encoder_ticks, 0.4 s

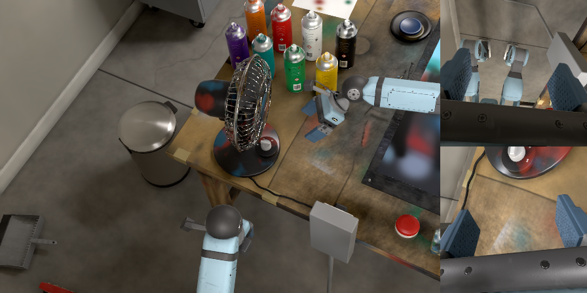R joints 28 71 -34 92 104 -46 -28, 621 -527 132, 55 50 -67, 51 -84 -20, 94. L joints 74 2 -61 83 69 -115 72, 587 -59 292, 0 0 -100, 0 -100 0, 94. Torso joints 255. Camera 244 227 1525, 36 -36 -86, -86 -49 -15
2364,2858,1657,3094,3228,1522,1731,94,2892,2072,1356,2994,2832,738,2869,94,255

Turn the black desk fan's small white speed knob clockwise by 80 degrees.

2418,2758,1561,3023,3225,1676,1566,94,2891,2072,1356,2994,2831,738,2869,94,256
